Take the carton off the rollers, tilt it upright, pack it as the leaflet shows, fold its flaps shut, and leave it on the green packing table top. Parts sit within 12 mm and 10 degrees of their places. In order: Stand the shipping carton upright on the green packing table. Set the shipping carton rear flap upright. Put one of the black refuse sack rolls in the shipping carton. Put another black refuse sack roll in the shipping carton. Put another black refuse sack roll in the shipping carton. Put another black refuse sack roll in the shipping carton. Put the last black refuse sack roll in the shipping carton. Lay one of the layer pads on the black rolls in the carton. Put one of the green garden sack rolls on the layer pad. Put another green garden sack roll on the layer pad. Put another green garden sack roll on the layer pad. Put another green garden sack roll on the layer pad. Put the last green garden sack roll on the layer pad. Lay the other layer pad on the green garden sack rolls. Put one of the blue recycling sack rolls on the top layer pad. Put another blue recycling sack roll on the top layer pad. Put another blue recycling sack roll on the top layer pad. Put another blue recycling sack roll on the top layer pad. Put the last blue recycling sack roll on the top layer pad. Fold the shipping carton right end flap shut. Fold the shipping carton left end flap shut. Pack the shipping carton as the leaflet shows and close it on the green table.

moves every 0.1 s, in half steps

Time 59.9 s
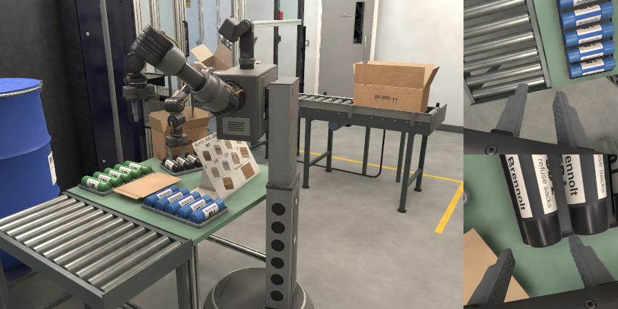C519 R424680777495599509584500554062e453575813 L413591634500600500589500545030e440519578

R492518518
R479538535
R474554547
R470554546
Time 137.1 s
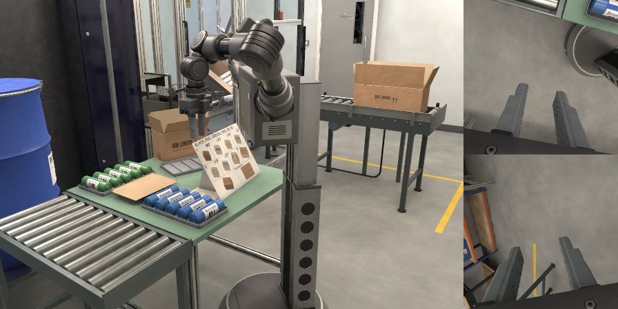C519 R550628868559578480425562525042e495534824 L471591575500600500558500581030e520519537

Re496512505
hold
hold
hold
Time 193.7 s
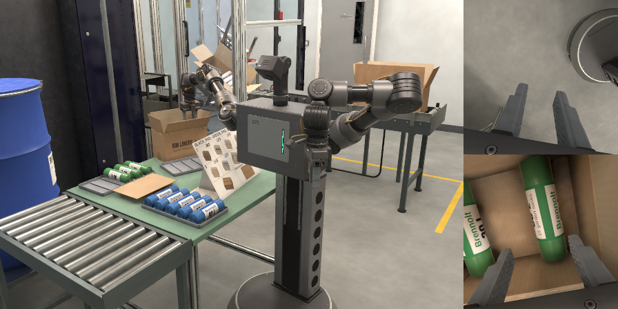C519 R434650861494599509584500555062e470571795 L563627553500600500496500600030e625555553

R453424436497494501500
R442438425499492502500
R437452418500492500500
R435458417498492499500
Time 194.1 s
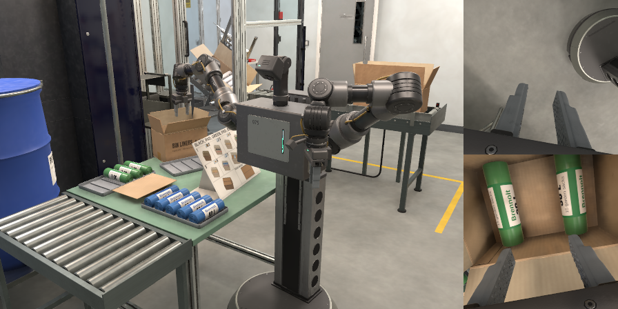C519 R423636847494599509581500559062e469558788 L563627553500600500496500600030e625555553

R432466413498492499500e484468468
R430474412497492501500
R431486411499492502500
R430494408500490500500
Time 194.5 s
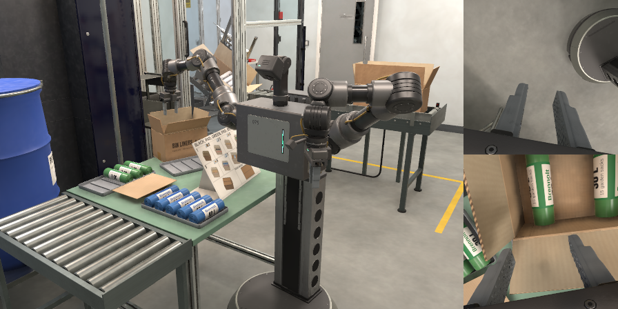C519 R409631829493599508578500563062e465552781 L563627553500600500496500600030e625555553

R430500408500490500500
R430504410498490499500
R430508410497492501500
R430514410497492501500
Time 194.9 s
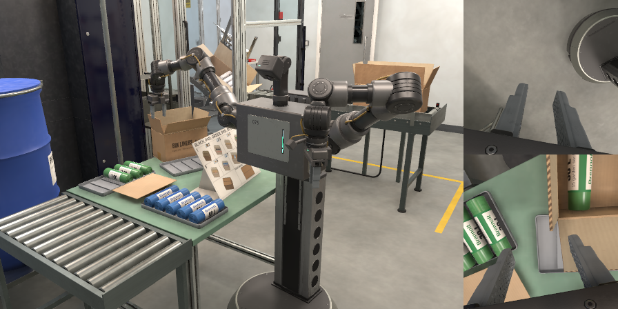C519 R396631813493599508574499568062e457550776 L563627553500600500496500600030e625555553

R433526411499492502500
R436538415500490500500
R440554421500492500500
R442566426499492502500
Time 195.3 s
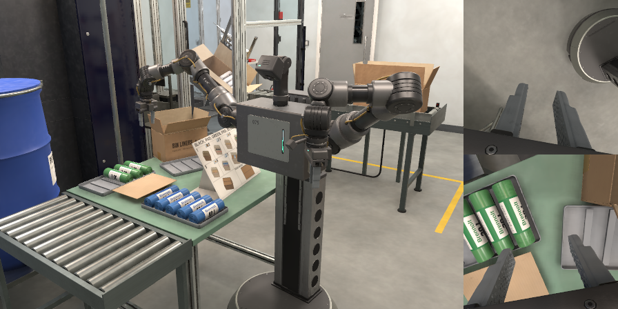C519 R383637795493599508569499572062e448554771 L563627553500600500496500600030e625555553

R444574430499494502500
R448572432499494502500
R448574432500494500500
R447574429500492500500
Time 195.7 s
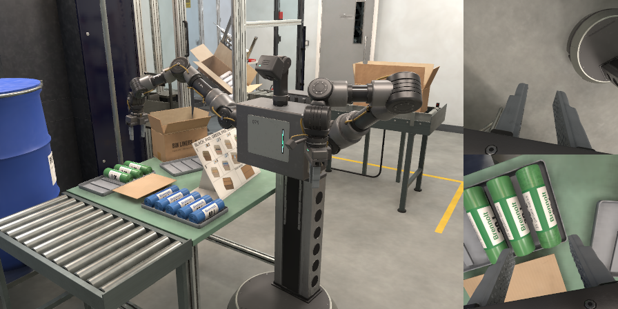C519 R371654779492599507566500575062e437563768 L563627553500600500496500600030e625555553

R446574431500492500500
R446574431499492502500
R446574431499494502500
R448572432499494502500
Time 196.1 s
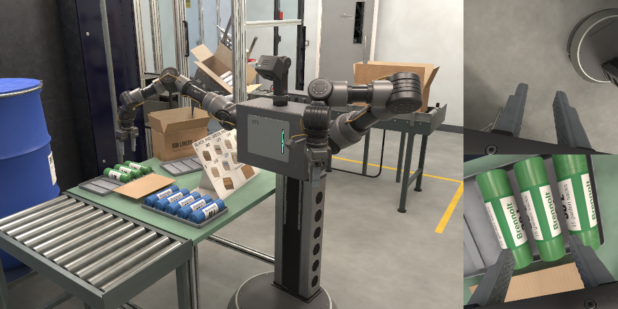C519 R360669765492599507562500579062e424574761 L563627553500600500496500600030e625555553

R452564438499494502500
R458554447499494502500
R474532466
hold
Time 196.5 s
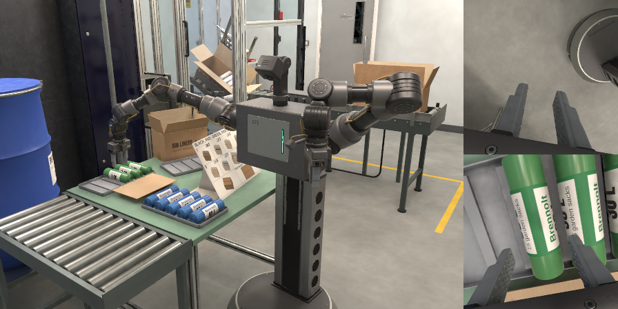C519 R352680755492599506559500581062e416583752 L563627553500600500496500600030e625555553

R499498497
hold
hold
R500530500
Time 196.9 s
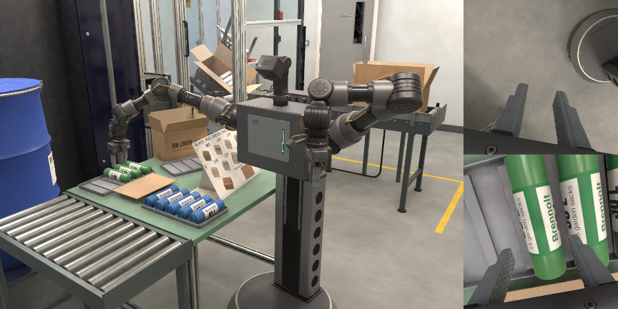C519 R351680754491599506559500581062e416583752 L563627553500600500496500600030e625555553

R500560500
R501576503
R500570500
R500552500
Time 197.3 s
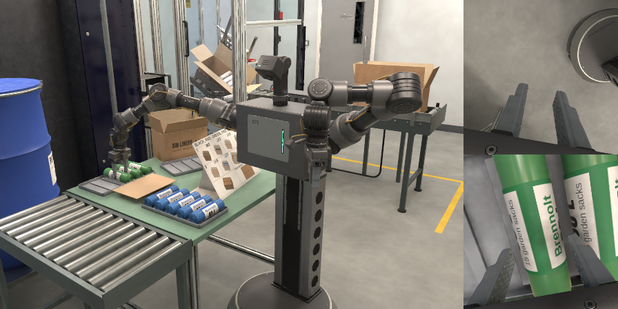C519 R351693755492599506559500581062e413591751 L563627553500600500496500600030e625555553

R501532498
R500514500
hold
hold
